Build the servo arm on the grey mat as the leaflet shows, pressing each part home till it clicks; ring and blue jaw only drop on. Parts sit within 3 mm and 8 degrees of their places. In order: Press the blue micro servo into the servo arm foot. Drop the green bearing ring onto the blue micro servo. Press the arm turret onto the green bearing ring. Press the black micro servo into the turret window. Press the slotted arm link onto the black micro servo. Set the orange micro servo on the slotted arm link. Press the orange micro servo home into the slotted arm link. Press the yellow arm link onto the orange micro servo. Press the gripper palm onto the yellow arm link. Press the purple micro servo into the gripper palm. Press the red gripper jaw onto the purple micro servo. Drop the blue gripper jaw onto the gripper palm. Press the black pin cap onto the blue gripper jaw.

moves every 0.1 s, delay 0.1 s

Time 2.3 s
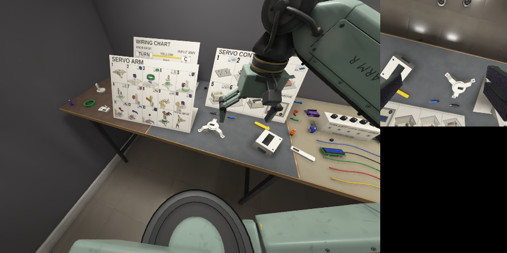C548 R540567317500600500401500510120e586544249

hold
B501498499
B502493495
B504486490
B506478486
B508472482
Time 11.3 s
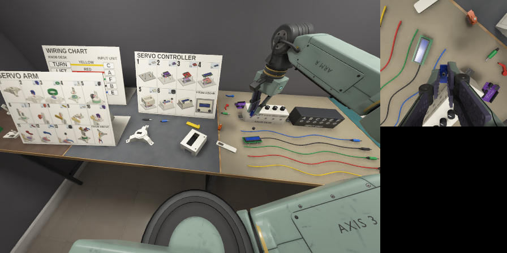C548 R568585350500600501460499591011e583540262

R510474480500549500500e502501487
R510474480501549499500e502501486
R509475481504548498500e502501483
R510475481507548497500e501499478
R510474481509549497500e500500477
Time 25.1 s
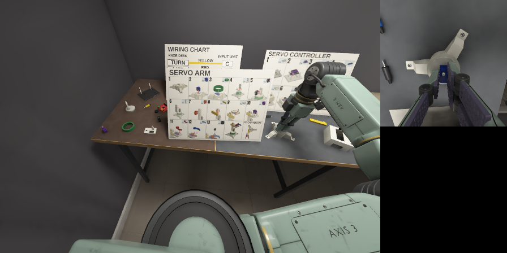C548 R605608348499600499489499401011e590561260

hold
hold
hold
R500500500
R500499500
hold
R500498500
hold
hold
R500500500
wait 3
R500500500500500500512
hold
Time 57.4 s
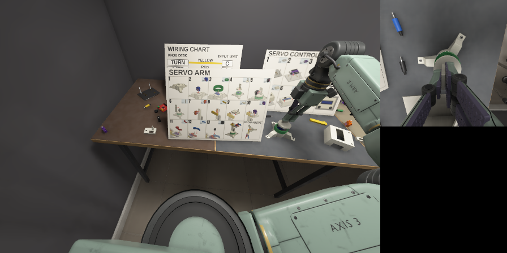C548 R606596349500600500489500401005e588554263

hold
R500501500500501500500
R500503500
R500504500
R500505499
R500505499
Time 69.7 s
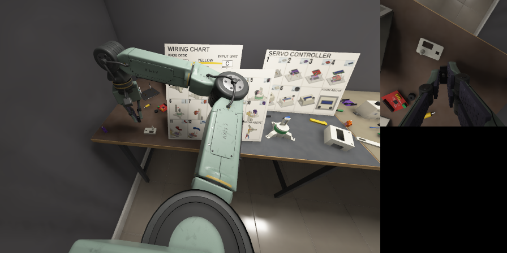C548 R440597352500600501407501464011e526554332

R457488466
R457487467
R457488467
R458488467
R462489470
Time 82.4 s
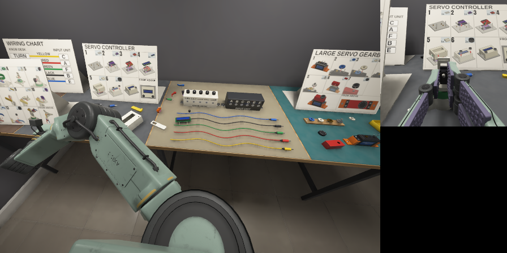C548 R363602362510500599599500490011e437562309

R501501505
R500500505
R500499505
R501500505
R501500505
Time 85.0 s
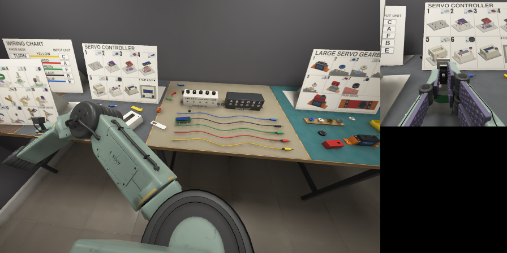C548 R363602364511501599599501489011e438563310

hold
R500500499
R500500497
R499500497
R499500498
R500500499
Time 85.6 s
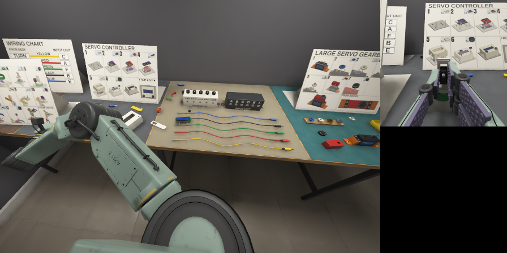C548 R363602363511501599599501489011e438563310

hold
hold
R500500500
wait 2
R501500501501499500500
hold
R500500502
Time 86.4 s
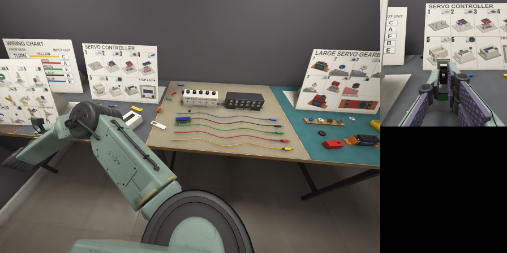C548 R363602363510500600599501490011e438563310

R500499503
R500500505
R501500505
R501500505
R501500506
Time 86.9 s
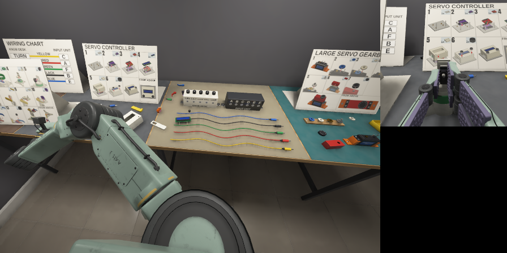C548 R363602365510500600600501490011e438563310

R501500508
R501500510
R501501512
R502501514
R502501516
R500502501500500500500
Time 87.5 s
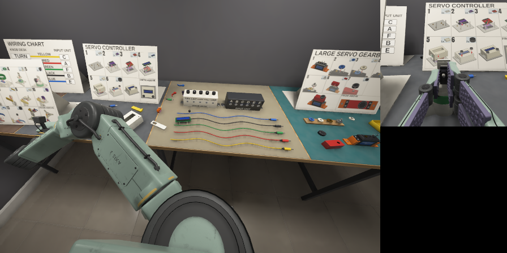C548 R363602365510501599599500490011e438563311

R500501501
hold
hold
hold
hold
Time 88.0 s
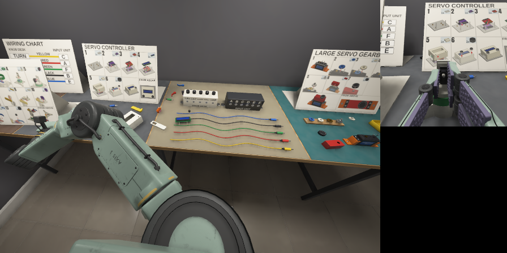C548 R363602365510500599599500490011e438563311

R500501498500499501500
R499501496
R499501497500500500500
hold
R500500500
hold
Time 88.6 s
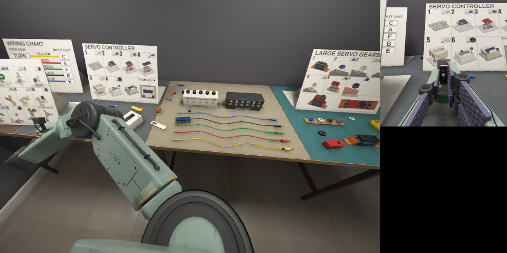C548 R363602364510500600600501490011e438563310

hold
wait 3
R500499501
hold
hold
hold
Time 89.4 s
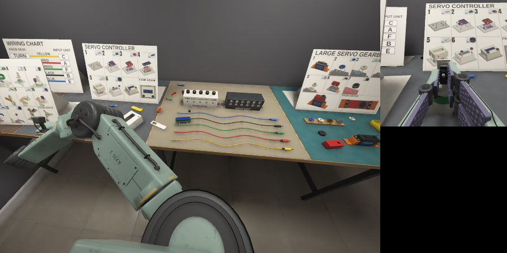C548 R363602365510500600600501490011e438563311

hold
R500500498
R500500496
R500500496
R499500497
R499500498
hold
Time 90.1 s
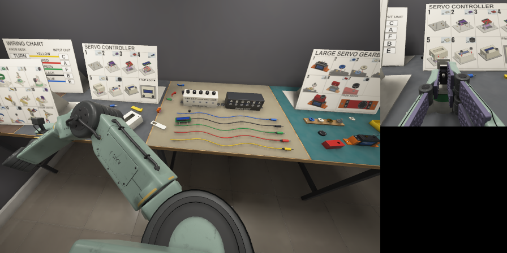C548 R363602363510500600600501490011e438563310

hold
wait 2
R501500501
R501501501
R501501502
R500500502
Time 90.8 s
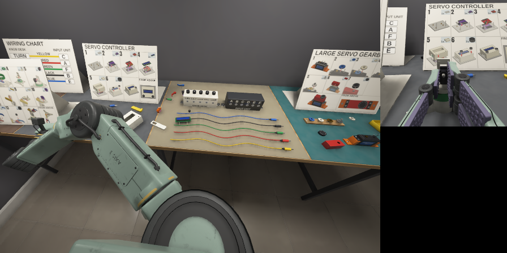C548 R363602363510500600600501490011e438563310

R500500504
R500500505
R501500506
R500500500
hold
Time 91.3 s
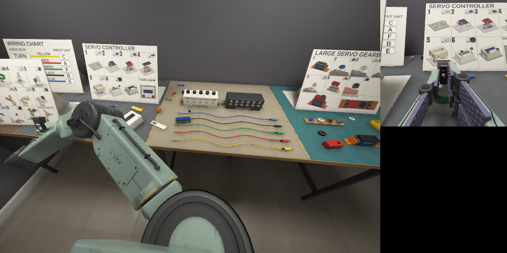C548 R363602365510500600600501490011e438563311

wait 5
R500500501
R500500503
R501500504
R501501504
hold
hold
hold
R500501504
R500500505
R501500504
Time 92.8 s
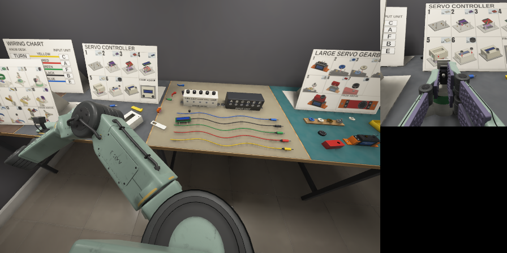C548 R363602365510500600600501490011e438563311

R501501501
R501501501
R501501503
R501501506
R501501507
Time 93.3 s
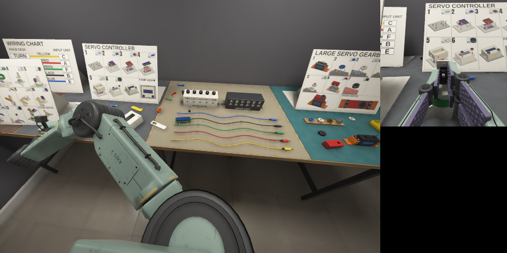C548 R364602366510500600600501490011e439563311

R500501506
R500500505500500499500
R501500506
R501500508
R501500509
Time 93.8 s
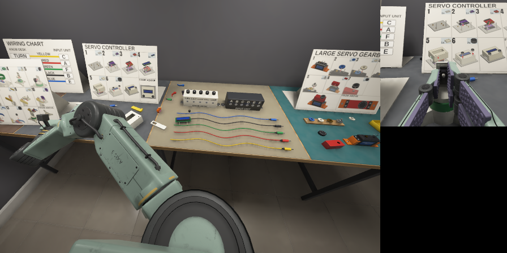C548 R364602369510499600600500490011e439564312

R502500511500501500500
R502500512
R503500513
R504500513500501501500
R504500514
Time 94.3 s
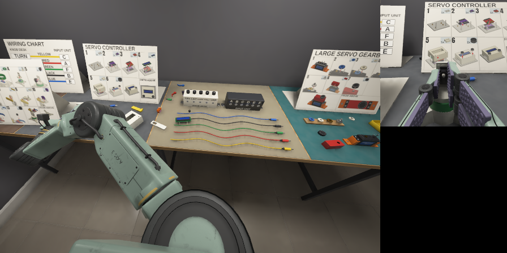C548 R364602369510500599599500490011e439564312

R505500514
hold
R500501501500500500500
hold
hold
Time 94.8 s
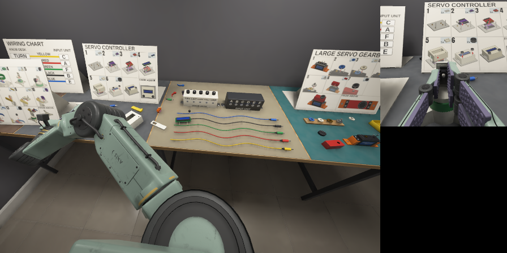C548 R364602368510500599599501490011e439564311

R501501503
hold
R500501500500500500500
hold
hold
hold
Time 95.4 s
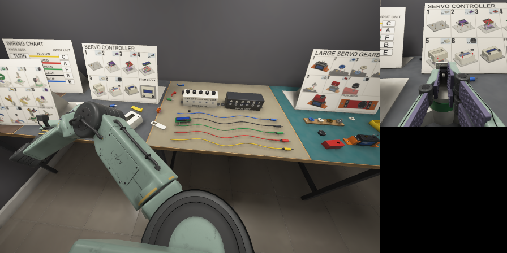C548 R364602368510499599599501490011e439564311

R500500500500500500500
hold
hold
hold
R500500500500500500512
hold
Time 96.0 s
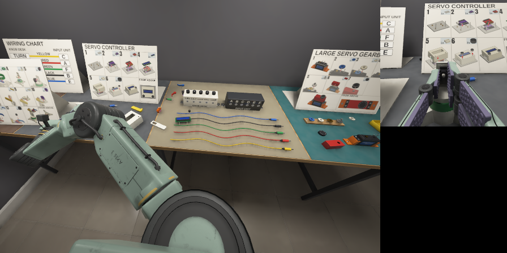C548 R364602368510499599599501490011e439564311

hold
hold
R499500499
R499500498499500500500
R499501494498500500500
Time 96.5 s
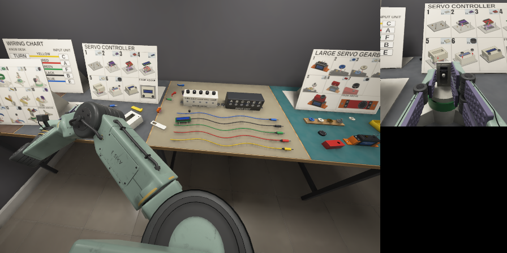C548 R364602368510499599599501490023e439564311

R499500488
R498499481499500499500
R497496472496500498500
R497491464493500496515
R498485459488500493500
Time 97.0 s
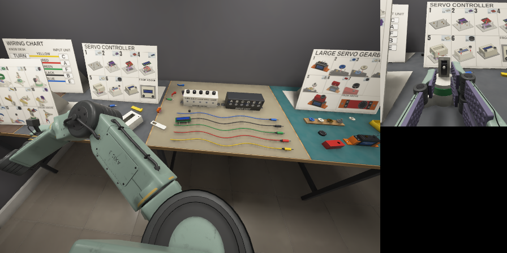C548 R363601358510504599599498490023e438562310

R502482457484499491500
R514483463481498490500
R528487472480498489500
R543493484480497489500
R554498493480496489500
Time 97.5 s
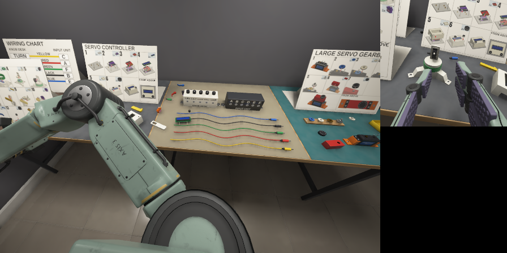C548 R370594339509533594598479498038e444550311

R560500499479495489500
R561501499479495490500
R562501499479494490500
R563501500479493491500
R562501500480492492500
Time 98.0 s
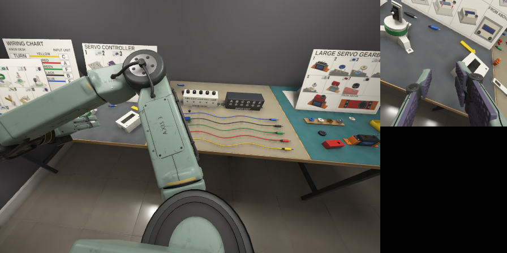C548 R402594337507563577591464520038e475539325

R563502499480491492500
R561502499480491492500
R562501499480490493500
R563501499479489494500
R562501499480489495500
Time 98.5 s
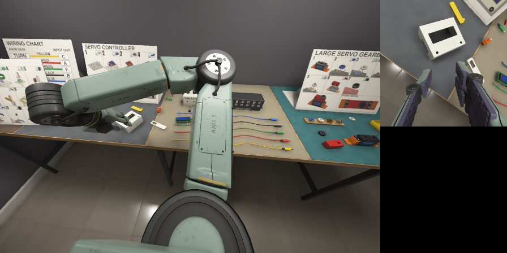C548 R435594336505586551580466549038e515540329

R559502501480489496500e565529487
R556503506480488496500e560522481
R546506518480487497500e546516481
R532509528481488498500e528505485
R519514535482489500500e510505495
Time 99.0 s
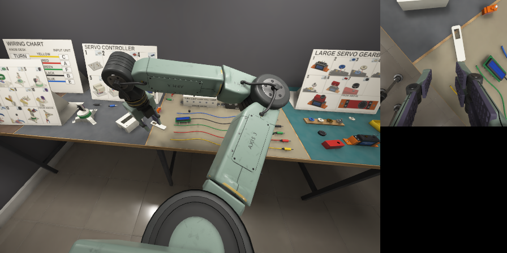C548 R464597343502599515562487577038e550552320

R510516536486491500500
R504517527491494500500
R502517516496496500500
R500513507499498500500
R500508502
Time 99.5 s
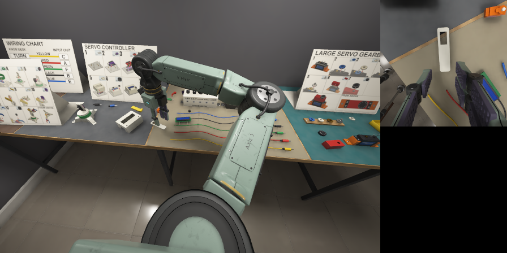C548 R466605355501600499553500585038e549557322

hold
R500501500
hold
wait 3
R501500500
hold
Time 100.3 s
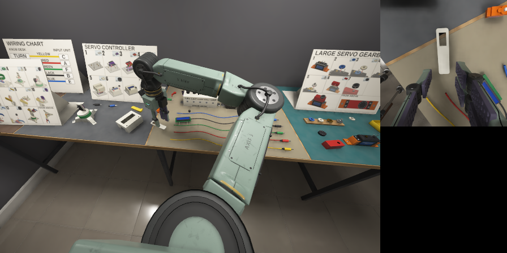C548 R466606355501600500553500585038e549558323

hold
R500501501
R500504501500498500500
R500508500500497501500
R499512500500497501500
R500514500500497501500
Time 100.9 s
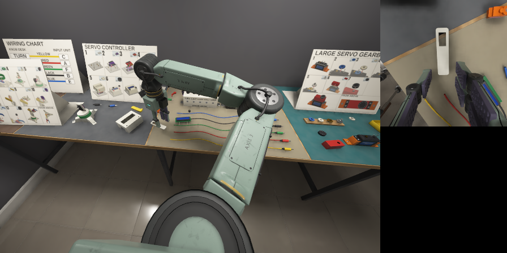C548 R467608355501600500551500586038e550560323

R500513500
R500511500
R500509500
R500507500
R500505500
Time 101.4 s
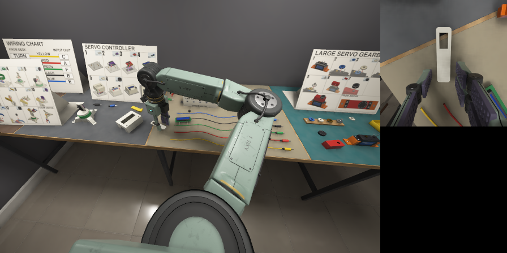C548 R466614355500600500549500587038e550563323

R500503500
hold
hold
R500500500500500500462
hold
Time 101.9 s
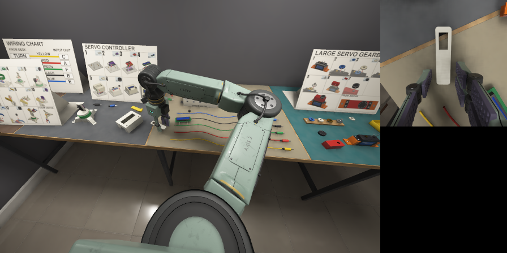C548 R466616355500600500549500587038e551564323

hold
hold
hold
hold
hold
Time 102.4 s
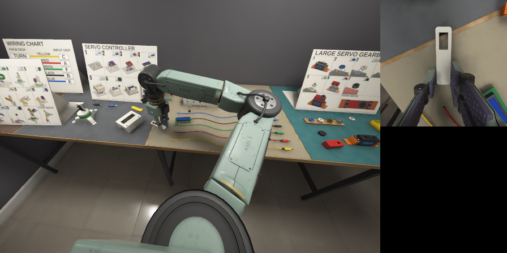C548 R466616355500600500549500587021e551564323

hold
hold
hold
R500497500
R500493500
R500487500
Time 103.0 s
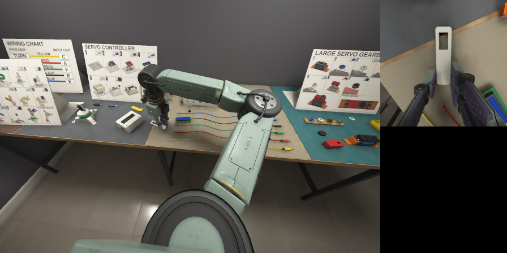C548 R466615355500600500549500587021e550564323

R500480500502501499500
R500469501505504499500
R499461501508506499500
R497455501512509500500
R491455501516512500500
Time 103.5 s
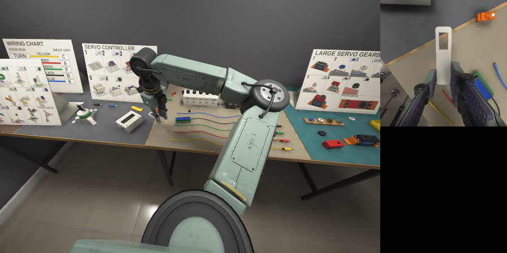C548 R466600356501600509555492583021e550555321

R479462500518513501500e485470497
R466473500519513502500
R454487500519513502500e461485514
R445495500519513503500e451493520
R440499499520512505500e443491518
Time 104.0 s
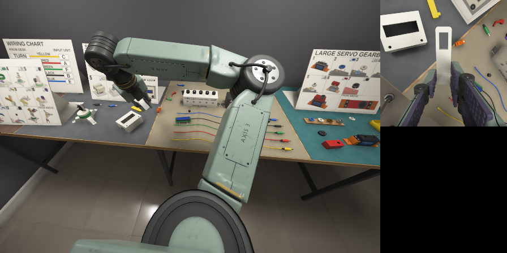C548 R449585356505591541573469561021e539541322

R441499499520511506500e440500518
R440499499520511507500e436503515
R440501499519510507500
R440500499520509508500
R440499499521509509500
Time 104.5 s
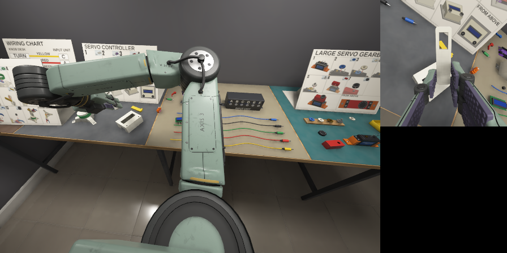C548 R417584355507572569587461531021e505539329

R440499499520509509500
R440499499520508510500
R441499499521506510500
R441500498521505510500
R442503498520505511500e440518475
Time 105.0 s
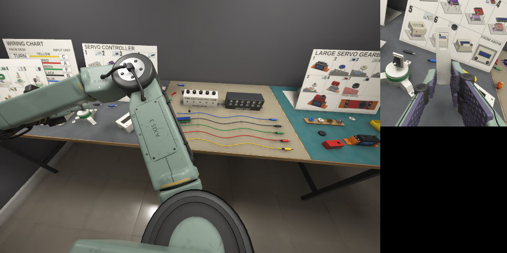C548 R385583355510543590596471503021e469541324

R448507499520504511500
R458518500521503512500
R471529501520501511500e464530481
R486534505517500509500e476523486
R495533509514500507500
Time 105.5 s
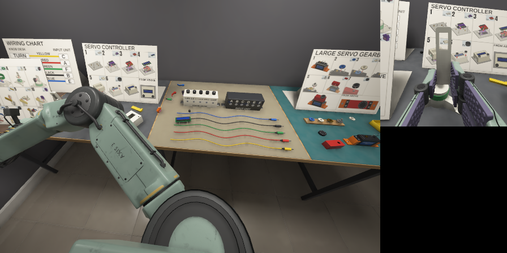C548 R363591354510511599599494490021e442553311

R501523514508500504500
R503514516504500502500
R503505514
R501502509
R500500504
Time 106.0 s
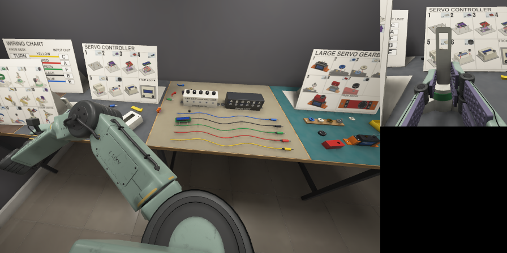C548 R363600361510500599599501490021e438562310

hold
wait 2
R500500501
R500500503
R501500504
R501500504
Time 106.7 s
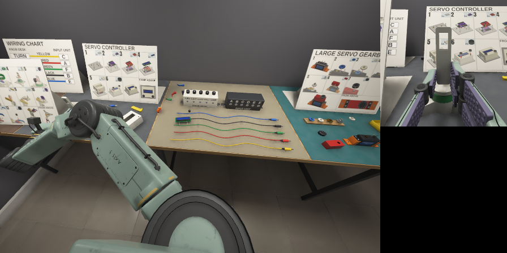C548 R363600362510500599599500490021e438562310

R500500504
R500500504
R501500504
R501500505
R500500505
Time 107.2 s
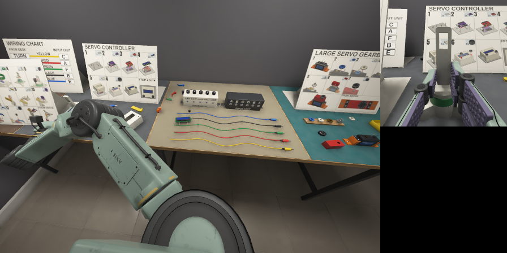C548 R363600364510500599599500490021e439562311

R501500506
R501500505
R501500506
R501500507
R501500508
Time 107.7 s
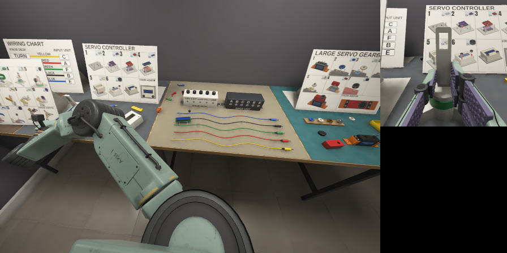C548 R363600366510500599599500490021e439562311

R502500509
R502500511
hold
R500501501500500500500
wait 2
R501501502500500500500
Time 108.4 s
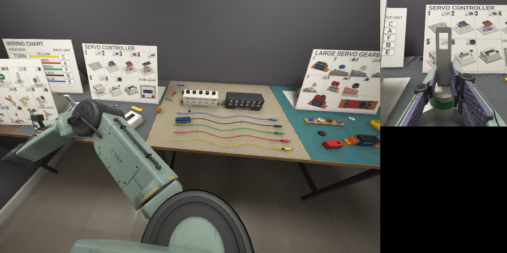C548 R363600365510500599599500490021e439562311

hold
hold
R501500501
R501500499
hold
R501500500500500501500
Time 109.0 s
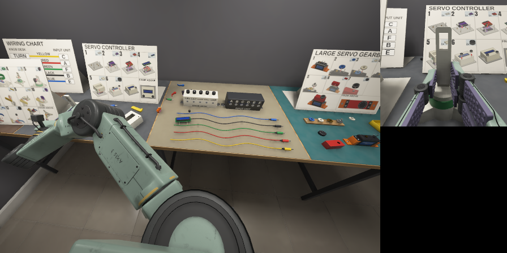C548 R363600365510500600600500490021e439562311

hold
R500500500
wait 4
R500500499
hold
hold
hold
R500500499
R500500498
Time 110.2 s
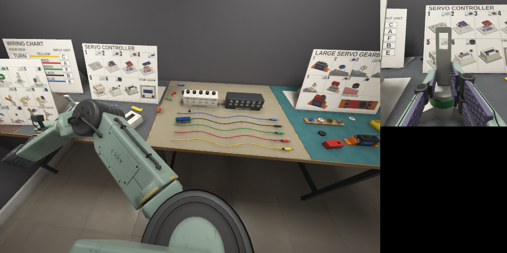C548 R363600365510500600600501490021e439562311

hold
R499500498
hold
hold
hold
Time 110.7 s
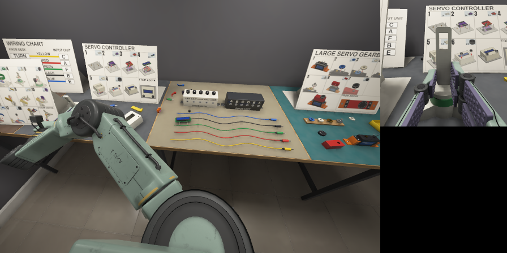C548 R363600364510500600600501490021e439562311

hold
R500500501501500499500
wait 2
R501500501
R501501503
R501500505
